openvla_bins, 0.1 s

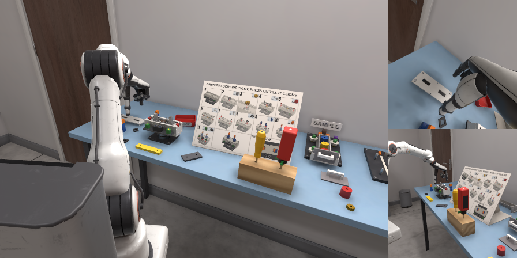R -306 -116 1254, -2 87 49, 34 -45 83, 75, tips 21 1 179, 22 131 178, 9 62 105, -14 57 94, -30 56 84. Base. Camera 1391, 2 -89 -46

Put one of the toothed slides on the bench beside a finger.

131 126 124 129 121 124 132 128 130 128 128 125 128 128 128 128 128 128 128 128 128 128 128 128 128
